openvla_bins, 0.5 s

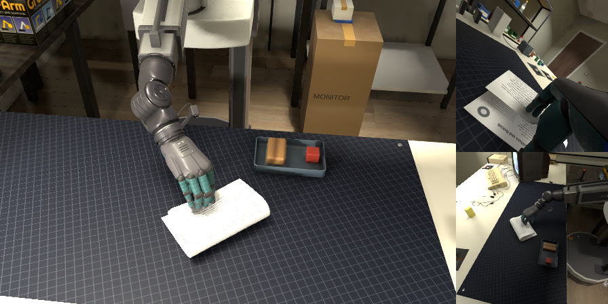R -49 94 916, 19 87 45, 56 28 -78, 59, tips 8 -9 122, 21 65 123, 4 65 123, -13 65 119, -27 67 108. Camera 725, 0 -75 -67

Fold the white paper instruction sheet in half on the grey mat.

128 136 136 175 114 161 162 128 128 128 128 128 128 128 128 128 128 128 128 128 128 128
